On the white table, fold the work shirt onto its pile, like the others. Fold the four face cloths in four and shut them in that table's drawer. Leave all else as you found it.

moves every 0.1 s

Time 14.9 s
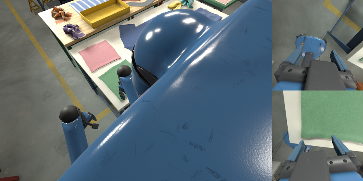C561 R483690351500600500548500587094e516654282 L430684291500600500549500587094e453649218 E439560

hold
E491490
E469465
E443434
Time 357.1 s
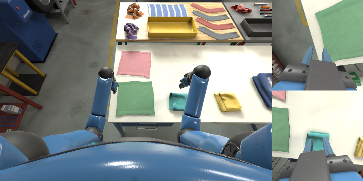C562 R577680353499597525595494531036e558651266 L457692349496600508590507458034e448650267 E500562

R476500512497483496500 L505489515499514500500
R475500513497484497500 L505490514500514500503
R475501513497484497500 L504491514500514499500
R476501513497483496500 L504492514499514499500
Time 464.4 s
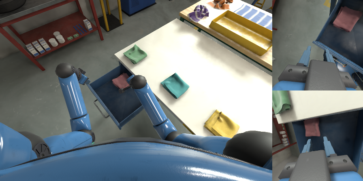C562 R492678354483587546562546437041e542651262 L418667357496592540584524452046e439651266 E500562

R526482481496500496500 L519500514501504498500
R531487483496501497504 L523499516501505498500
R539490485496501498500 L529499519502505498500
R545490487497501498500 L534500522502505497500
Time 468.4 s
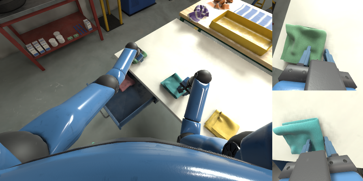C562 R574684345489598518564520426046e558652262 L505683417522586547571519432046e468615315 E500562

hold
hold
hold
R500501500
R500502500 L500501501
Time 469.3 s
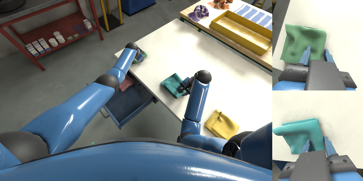C562 R574685346489598518564521426044e558652262 L505683417522586547571519432046e468614316 E500562

hold
R500501500
R500502500
L501502500
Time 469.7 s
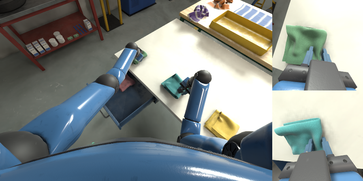C562 R574685346489598518564521426031e558652262 L505683417522586547571519432031e468614316 E500562

R500502500
hold
R500503500 L500502501
hold
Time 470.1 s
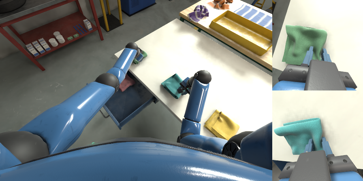C562 R574685346489598518564521426031e558652262 L505684418522586547571519432031e468614317 E500562

hold
L501502500499500500497
L501503500499500500509
R500503500499500500490 L501503500500500500490
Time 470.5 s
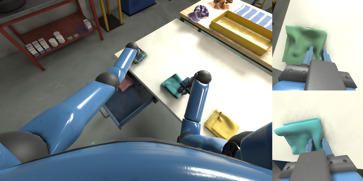C562 R574685346489598518564521426031e558652262 L505684418522586547571519432031e468613317 E500562

R500503500499500500490
R500503500499500500490
hold
R500503500499500499490 L500503500499500499490
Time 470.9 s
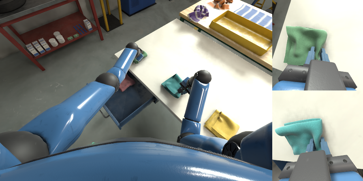C562 R573685346489598518564521426024e558652262 L505684418522585547571520432022e468613317 E500562

L501504500499500500490
L501504499499500500500
hold
R500501501500500500490 L500501501500500500500
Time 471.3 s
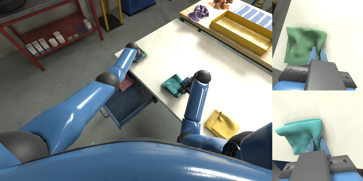C562 R573685346489598518564521426019e558652262 L505683418522585547571520432014e468613317 E500562

hold
R501502500 L501502500500500500504
hold
hold
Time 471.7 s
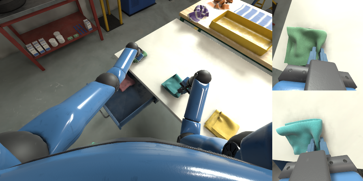C562 R573685346489598519564521427019e558652262 L505683418521585548571520432015e468613317 E500562

R501502500499500500490 L500502500499500500493
L500502500499500500491
R500502500499500499492 L500502500500500500491
R500502500500500499492 L500501500500500500491
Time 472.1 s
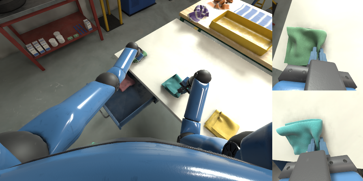C562 R573685346489598518565521427017e558652262 L505683418521585548571520432010e468613317 E500562

R501502500500500500492 L500502500499500500495
L501502500499500500495
L500502500500500500495
R500502500 L501502499500500500495
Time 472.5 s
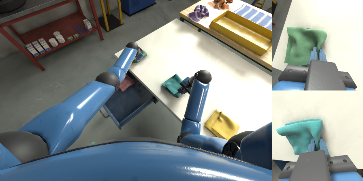C562 R573685346489598519565521427017e558652262 L505683418521585547571520432010e469613317 E500562

L501502499500500500495
L500502500499500500495
L500502500
hold
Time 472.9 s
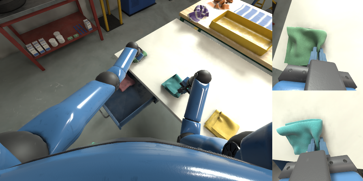C562 R573685346489598519565521427017e558652262 L505683418521586547571520432009e469612318 E500562

hold
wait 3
R500495500501500500500 L500495499501500501500
R500488500503501500500 L500486499
R500480500506501501500 L499477497502500502500
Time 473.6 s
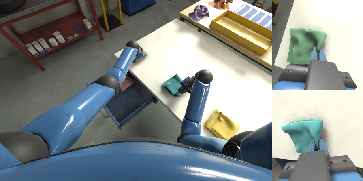C562 R573681346489597522564524427017e557652261 L505679418520585548571521432009e468615315 E500562

R500474501508500502500 L497469495503499504500
R499472501508500502500 L496468493503499504500
R498474500507500502500 L497469492503499503500
R498476500507500502500 L497470488503499503500
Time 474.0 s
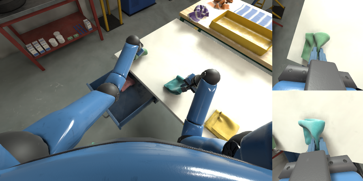C562 R573669346486593533563535430016e558652260 L503665414515584552570528435009e468622310 E500562

R498477500506500501500 L496470484503499504500
R498478499506500501500 L495471480503499504500
R498479499506500502500 L495473477503499503500
R498481499506501502500 L495480475503499503500
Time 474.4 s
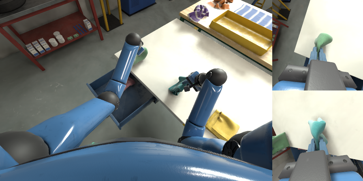C562 R572661346484590541562541433016e558652259 L501654406511582555570534437009e467629302 E500562

R498483499506501501500 L495486475502499503500
R498486498504500501500 L493493473501499502500
R498488498503500501500 L492498471501499502500
R498489498503500501500 L492501469
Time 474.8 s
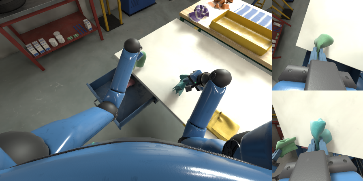C562 R571654345483586548561547436016e558652258 L498650392507581558569537439009e466636293 E500562

R498490497 L491501467
R499490497502500500500 L490501466501500501500
R499491498503500501500 L489500466501499502500
R499493497 L489501468
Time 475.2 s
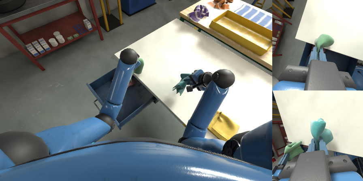C562 R571650344482585550560550438016e558652258 L494650379506581559569539439009e462644282 E500562

R499494497502500500500 L489502471500500501500
R499495498502500500500 L489503475500500502500
R499496498502500501500 L490505478
R500497497502500501500 L491512481
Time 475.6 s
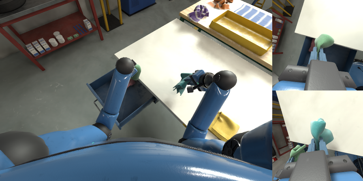C562 R570648343481583553560552439016e558652257 L489652366504581558569540439009e458648273 E500562

R500498497502500501500 L491520483
R499498497 L491528485500500501500
R499499497501500501500 L492532487
R500499498501500501500 L494528491
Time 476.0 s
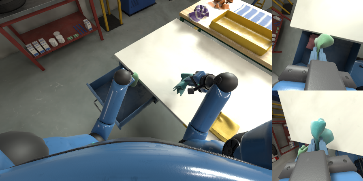C562 R570647342480582554559554440016e557652256 L485665360504581558568540439009e453651262 E500562

R501499499501500501500 L495521494500499501500
L498511497
R500500500 L500503499500500500500
hold
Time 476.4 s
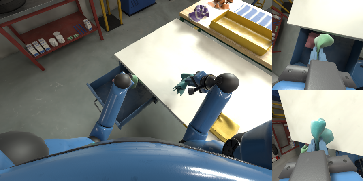C562 R570647342480581554559554440016e557653255 L484669359503582558569540440009e451652258 E500562

hold
hold
hold
hold
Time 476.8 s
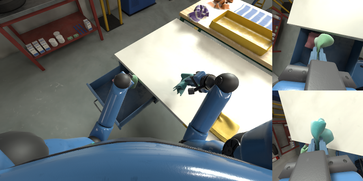C562 R570647342480581554559554440016e557653255 L484669359503582558569540440009e451652258 E500562

hold
hold
hold
hold
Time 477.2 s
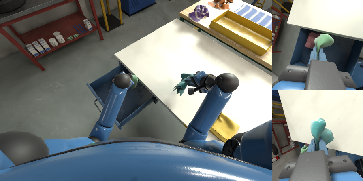C562 R570647342480582554559554440016e557653255 L484669359503582558569540440009e451652258 E500562

hold
hold
hold
hold
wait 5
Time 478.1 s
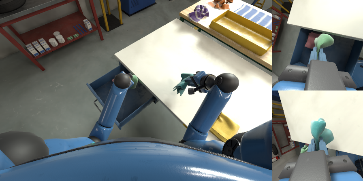C562 R570647342480581554559554440016e557653255 L484669359503582558569540440009e451652258 E500562

L499504501
L497510502
L496515504
L496518505
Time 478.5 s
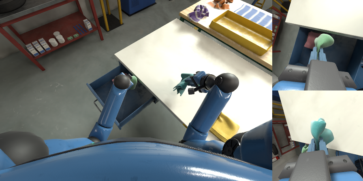C562 R570647342480581554559554440016e557653255 L483673360503582558569540440009e450652257 E500562

L497520504
L497521503
L498520502
L499520501
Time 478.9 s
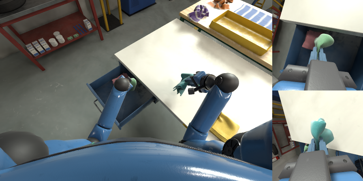C562 R570647342480582554559554440016e557653255 L482684362503582558569540440009e450652256 E500562

L500521501
L501521501
L503521501
L504520500500500500500
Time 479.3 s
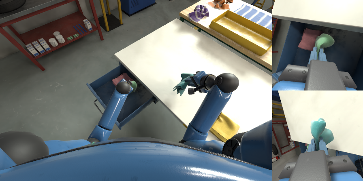C562 R570647342480582554559554440016e557653255 L483694362503582558569540440009e449653255 E500562

L506518497499500500500
L509518494499500499500
L511518493499501499500
L512517492498501499500
